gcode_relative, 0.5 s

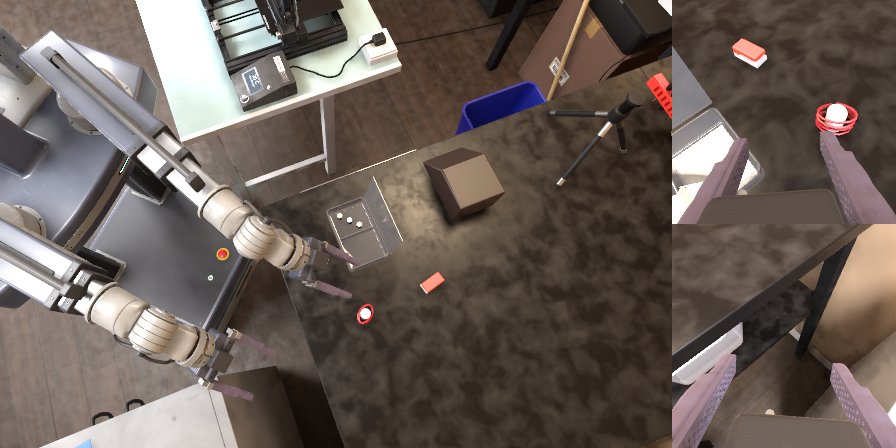R 619 -205 57, 68 -4 -74, -6 -100 0, 80. L 713 42 69, 72 11 -68, 15 -99 0, 60. Camera 757 -107 962, -13 26 -96, 92 40 -1

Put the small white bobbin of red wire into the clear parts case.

T2 G91 G1 X11.2 Y-36.5 Z-5.7 A-0.2 B1.7 C-12.3 S60.0
